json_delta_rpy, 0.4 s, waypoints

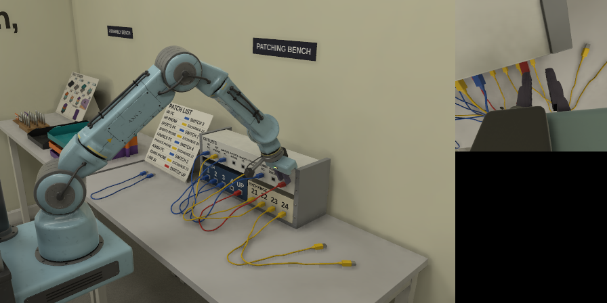R 683 -171 929, 44 -4 -90, -9 -100 1, 22. Base. Camera -250 -969 1446, 62 71 -33, 75 -66 0

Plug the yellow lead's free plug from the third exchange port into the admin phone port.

{"arm": {"position": {"x": -12.4, "y": -129.4, "z": -63.7}, "rotation": {"roll": -0.8, "pitch": -3.9, "yaw": -19.3}}}
